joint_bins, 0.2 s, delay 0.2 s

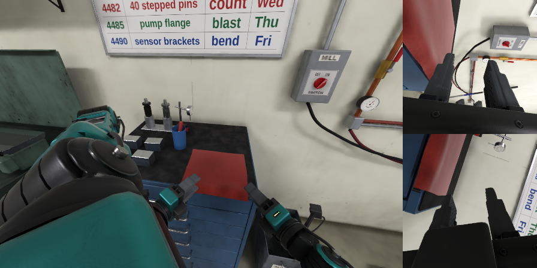R joints 49 8 -87 86 -13 -2 -55, 399 233 70, 22 97 -12, -44 21 87, 42. L joints 36 83 -124 133 -74 -101 34, 269 369 71, 96 26 -4, 8 -13 99, 41. Torso joints 263. Camera 92 74 467, 49 70 -51, 82 -57 0

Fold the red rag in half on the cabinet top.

88 123 155 129 123 132 127 114 101 120 143 117 125 116 141 111 128
